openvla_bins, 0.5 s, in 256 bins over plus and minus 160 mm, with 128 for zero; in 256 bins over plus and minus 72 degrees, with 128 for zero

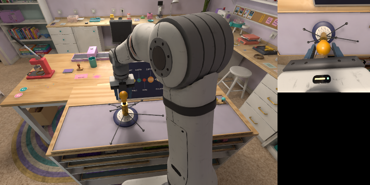R -78 20 683, 0 74 67, 98 -12 13, 56. Base. Camera 658, 0 -74 -67

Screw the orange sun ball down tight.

128 128 127 128 128 128 116 128 128 128
